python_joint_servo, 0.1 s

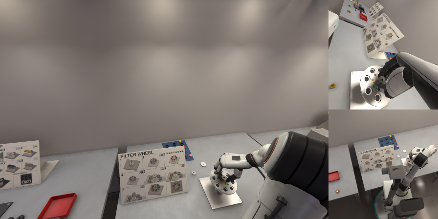R joints 49 17 115 16 82 -153, 420 -221 140, 0 5 -100, 51 86 4, 17, tips 22 45 176, 34 84 178, 9 82 178, -15 61 79, -31 59 72. Torso joints 573. Base. Camera 32 152 818, 88 -2 -47, -3 -100 0
arm.servo_j([0.858, 0.297, 2.004, 0.282, 1.431, -2.670])
arm.gripper.move(0.017)
arm.move_thumb(0.022, 0.045, 0.176)
arm.move_index(0.034, 0.084, 0.178)
arm.move_middle(0.009, 0.082, 0.178)
arm.move_ring(-0.015, 0.061, 0.079)
arm.move_little(-0.031, 0.059, 0.072)
torso.move(0.573)
base.move(0.000, 0.000, 0.000)

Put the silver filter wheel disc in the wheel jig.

arm.servo_j([0.858, 0.300, 2.008, 0.287, 1.423, -2.671])
arm.gripper.move(0.002)
arm.move_thumb(0.024, 0.073, 0.166)
arm.move_index(0.031, 0.067, 0.172)
arm.move_middle(0.008, 0.068, 0.171)
